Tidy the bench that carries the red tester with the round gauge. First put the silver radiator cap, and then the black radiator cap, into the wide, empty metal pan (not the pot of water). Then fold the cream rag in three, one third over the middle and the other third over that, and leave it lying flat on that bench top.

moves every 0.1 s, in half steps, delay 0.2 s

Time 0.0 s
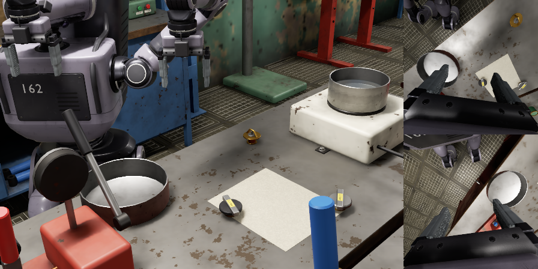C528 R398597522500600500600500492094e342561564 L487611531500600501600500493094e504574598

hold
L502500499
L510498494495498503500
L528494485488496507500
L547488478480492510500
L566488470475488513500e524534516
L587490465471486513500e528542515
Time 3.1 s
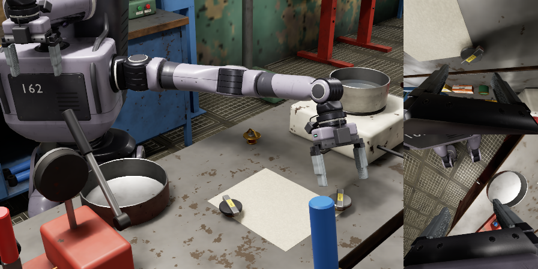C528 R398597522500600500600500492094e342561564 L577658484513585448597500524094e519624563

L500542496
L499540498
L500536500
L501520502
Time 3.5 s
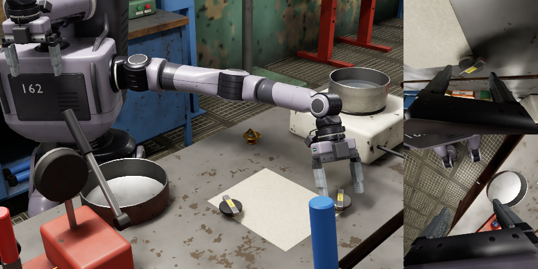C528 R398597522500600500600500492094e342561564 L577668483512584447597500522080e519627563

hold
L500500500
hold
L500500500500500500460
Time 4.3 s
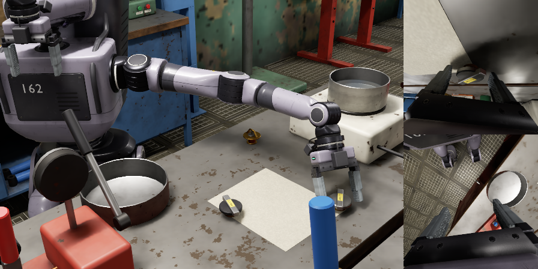C528 R398597522500600500600500492094e342561564 L577672483512584447597500522077e519628563

L500500500500500500490
L498494501500500500490
L493468500500500500490
L488438500
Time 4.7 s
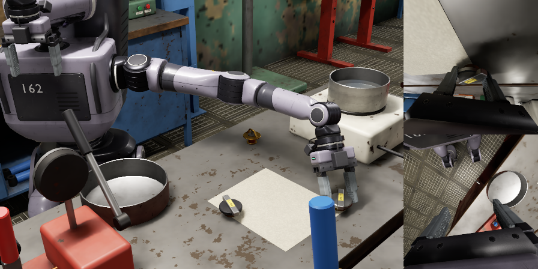C528 R398597522500600500600500492094e342561564 L577672483512584447598500522054e519628563

L477414500
L465406501498502501500
L444418502
L423436501500498500500
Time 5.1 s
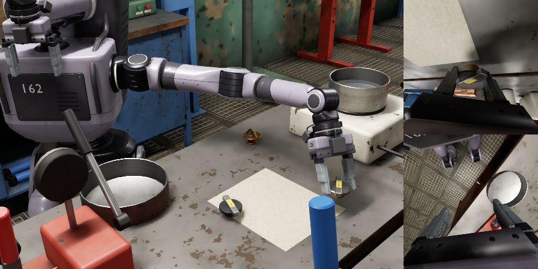C528 R398597522500600500600500492094e342561564 L573658483512584447597500522054e520624567

L404464501
L395486502501498502500
L391500502499498503500
L389504503
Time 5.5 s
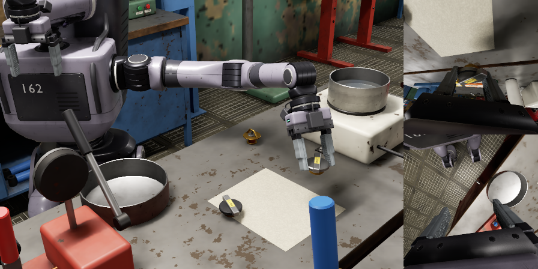C528 R398597522500600500600500492094e342561564 L555646484514584447597499524054e523623578

L389504503501498502500
L391504502
L391504502
L391502502499498503500
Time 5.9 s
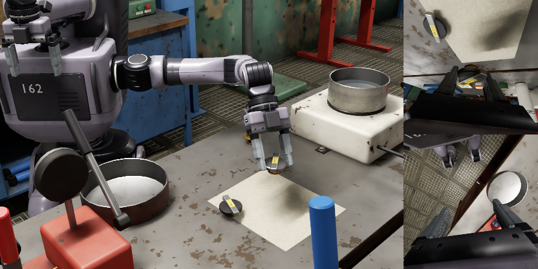C528 R398597522500600500600500492094e342561564 L531646484515584447597499526054e523622582

L391502502
L392502501501498502500
L393502503
Re502500499 L392502504501498502500e488502446
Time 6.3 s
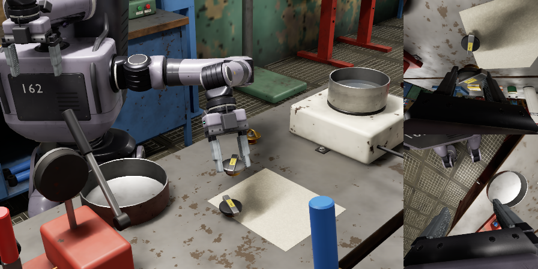C528 R398597522500600500600500492094e342561564 L508646485516583447596500528054e523623577

L392502504501498502500e484500440
L393500503501498502500e477502429
L393504503501498502500e469504423
L393504503501498502500e464502419
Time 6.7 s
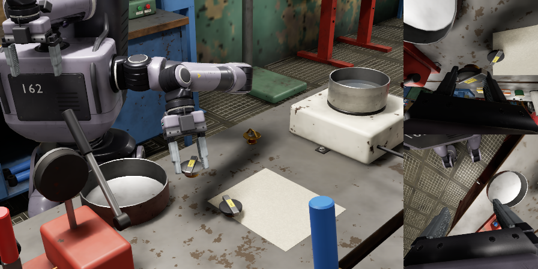C528 R398597522500600500600500492094e342561564 L484646485516584448596500530054e519624563

L399508504501498502500e459502422
L408516503e457502430
L423530501500498500500e461506444
L440538502
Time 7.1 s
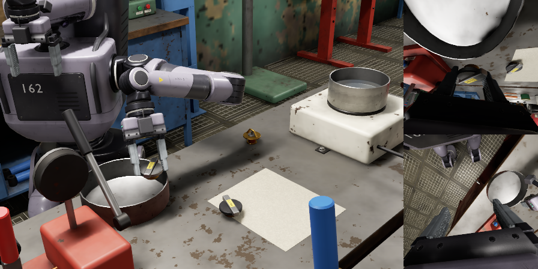C528 R398597522500600499600500492094e342561564 L461648486517584448595500532054e510624547

L466526502501500502500
L489508502
hold
hold
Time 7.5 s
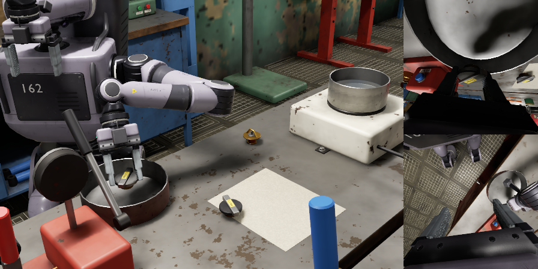C528 R398597522500600499600500492094e342560564 L450654486518584448595500532054e506626541

L502524499
L504548500
L504552500
L503546501
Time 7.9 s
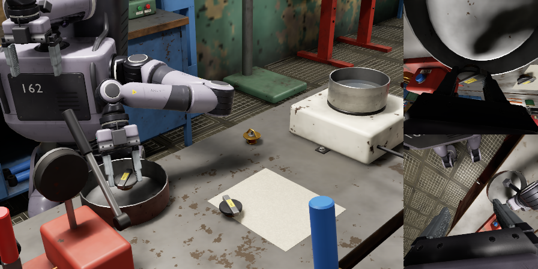C528 R398597522500600499600500492094e342560564 L451657486517584449595500532054e506628542

L501540502
L501534502
L500530500
L500526500
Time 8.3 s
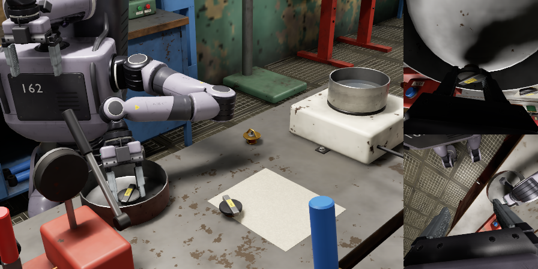C528 R398597522500600500600500492094e342560564 L451667486517584448595500532054e507632543

L500514500
L500504500
hold
hold
